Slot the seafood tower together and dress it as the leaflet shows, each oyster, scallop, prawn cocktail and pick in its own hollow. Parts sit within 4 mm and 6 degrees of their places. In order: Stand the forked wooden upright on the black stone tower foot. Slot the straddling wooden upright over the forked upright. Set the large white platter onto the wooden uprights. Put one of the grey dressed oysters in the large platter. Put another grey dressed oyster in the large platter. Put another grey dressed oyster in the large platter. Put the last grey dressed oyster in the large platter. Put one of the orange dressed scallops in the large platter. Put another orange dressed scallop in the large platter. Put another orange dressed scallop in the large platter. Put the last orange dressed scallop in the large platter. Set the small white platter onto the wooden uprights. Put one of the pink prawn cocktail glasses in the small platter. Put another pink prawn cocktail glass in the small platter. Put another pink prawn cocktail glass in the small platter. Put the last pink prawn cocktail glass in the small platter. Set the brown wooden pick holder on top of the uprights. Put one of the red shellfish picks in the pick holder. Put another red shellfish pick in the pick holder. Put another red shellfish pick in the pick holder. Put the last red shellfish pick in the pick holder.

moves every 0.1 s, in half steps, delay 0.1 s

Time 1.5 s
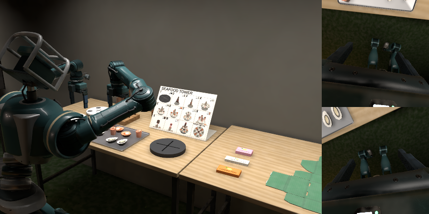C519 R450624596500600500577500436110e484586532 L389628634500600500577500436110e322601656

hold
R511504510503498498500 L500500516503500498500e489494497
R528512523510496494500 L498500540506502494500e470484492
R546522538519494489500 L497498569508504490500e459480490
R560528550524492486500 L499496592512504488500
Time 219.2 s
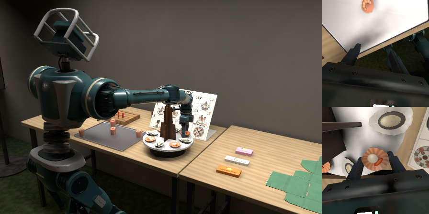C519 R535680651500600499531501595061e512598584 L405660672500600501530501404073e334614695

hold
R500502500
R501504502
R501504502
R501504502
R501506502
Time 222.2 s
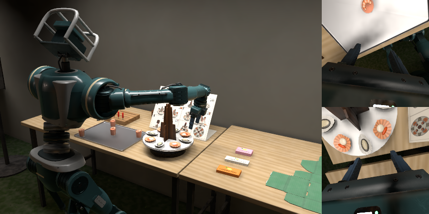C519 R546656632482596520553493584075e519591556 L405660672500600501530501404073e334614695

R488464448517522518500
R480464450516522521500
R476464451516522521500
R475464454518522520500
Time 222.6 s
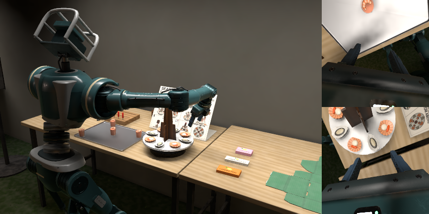C519 R544647621473590535567491574075e518591537 L405660672500600501530501404073e334614695

R476464456518522520500
R475464454518520520500
R473466453518520520500
R472468452515522519500
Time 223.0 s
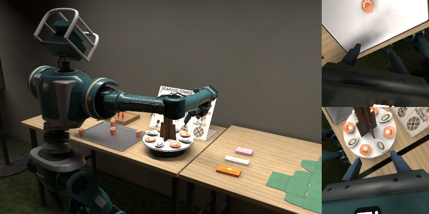C519 R539639611468580552579493560075e513592520 L405660672500600501530501404073e334614695

R475470452515520519500
R479470457514516518500
R485476467511512512500
R488484477507508510500
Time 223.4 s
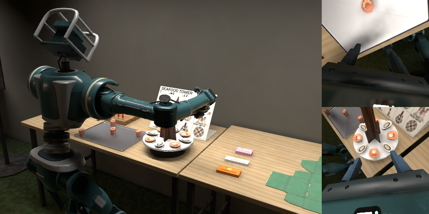C519 R534632601467568565588498547075e504594505 L405660672500600501530501404073e334614695

R493492488505504504500
hold
hold
hold
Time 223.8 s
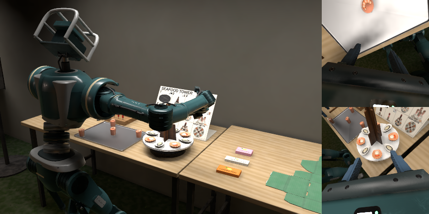C519 R532629598467564569590499543075e501595501 L405660672500600501530501404073e334614695

hold
R499500503 B500500498
R499500507 B501500496
R499500512500498500500 B501500494
R499502514500496500500 B501500493
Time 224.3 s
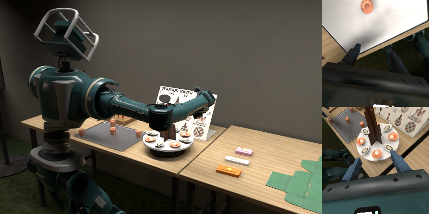C519 R532629598468564569590499543075e501595501 L406660672500600501529501404073e335614695

R495500516500496500500 B501500491
R493500520500496500500 B501500489
R495500524500494500500 B501500487
R494500526500494500500 B502500485
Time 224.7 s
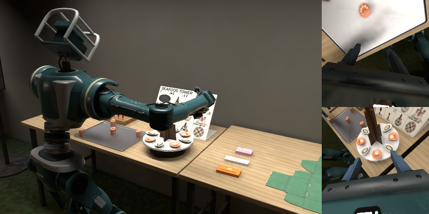C519 R532630598467565569590499543075e501594501 L409660671500600501526501403073e338614697

R494500529500494500500 B502501484
R492500533500494500500 B502501483
R491498534500492500500 B502500482
R491500534500492500500 B503500480
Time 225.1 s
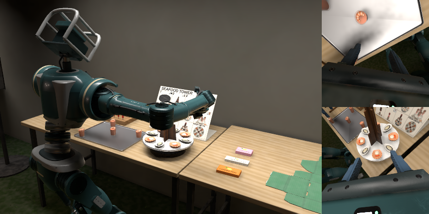C519 R532629598467565569590499543075e501594501 L414660671500600501521501402073e344614700

R493502536500492500500 B503500479
R491500540500492500500 B503500479
R489498543500490500500e523488533 B503500478
R489500543500490500500 B503501477
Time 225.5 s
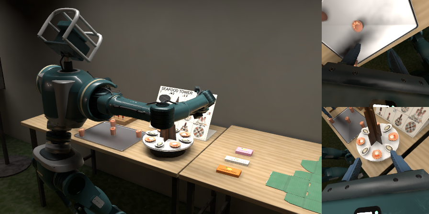C519 R532629598467565569590500543075e502593501 L421660670500600501515501401073e353614704

R490502543500490500500 B503501476
R489502541500490500500 B503500476
R489498543500490500500 B503500475
R489500543500490500500e520490533 B503500476
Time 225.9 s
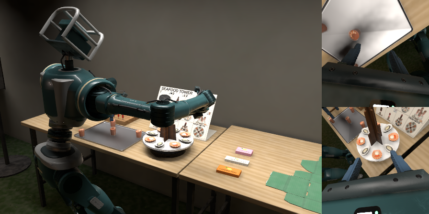C519 R532629598467565569590500544075e502592502 L428660669500600501508501400073e363613707

R487500543500492500500 Le501506501 B503500476
R488500543500492500500e518494535 B503500476
R492500541500490500500 B502501476
R491496542501490499500 B503501477
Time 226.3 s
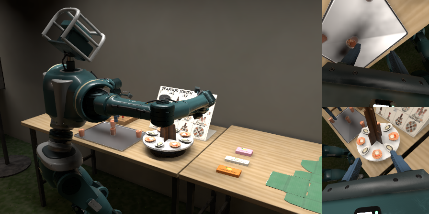C519 R532629598467565569590500544075e502591501 L436660667500600501500501400073e373614709

R488502538500492500500 B503500478
R491500538500492500500 B503500479
R492500536500492500500 B502500480
R491500535500492500500 B502500481
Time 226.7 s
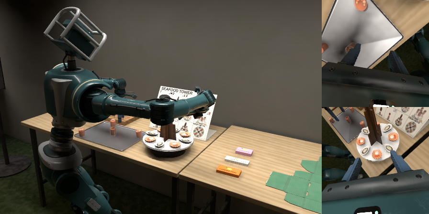C519 R532630599467565569590500544075e502590502 L442660664501600501494501400073e383613711

R491500532500494500500 B502500482
R493500530500494500500 B502501483
R494498526500494500500 B502501485
R494498523500494500500 B502500487
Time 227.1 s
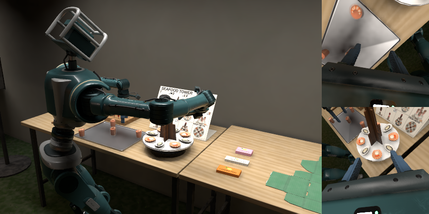C519 R532630599467565569590500544075e501590503 L447660662501600501488501401073e391613712

R494500521500496500500 B502500488
R497502518500496500500e506494515 B501500490
R496500515 B501500492
R496498512500498500500 B501500494
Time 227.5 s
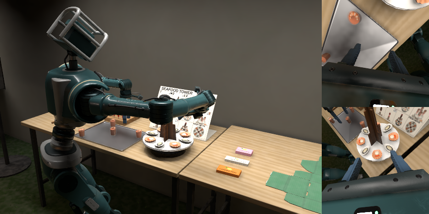C519 R532630599467565569590500544075e501589503 L450660661501600501485501401073e396613713

R497502508500498500500 B501500495
R499502504
hold
hold
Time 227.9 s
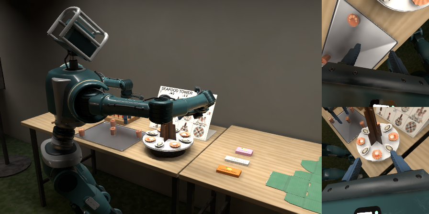C519 R532630599467565569590500544075e501589503 L451660660501600501484501401073e398613713

L489500522500502500500
L476502544500504500505
L464504565502506501500
L458508580500508503503
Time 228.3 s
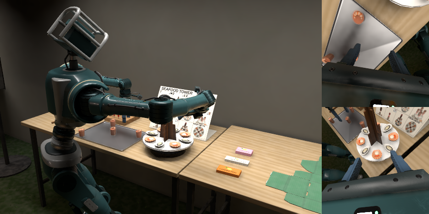C519 R532630599467565569590500544075e501589503 L448661667501600501482501402078e392611714

L453508587500508503500
L454508590502508501500
L455506591502508501500
L454506592500508503503
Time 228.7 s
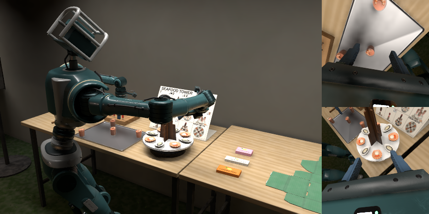C519 R532630599467565569590500544075e501589503 L438662686499600501476501403077e373605716

L451502590502508501500
L449500589502508501500
L448498591502508501500
L450498595500508503503
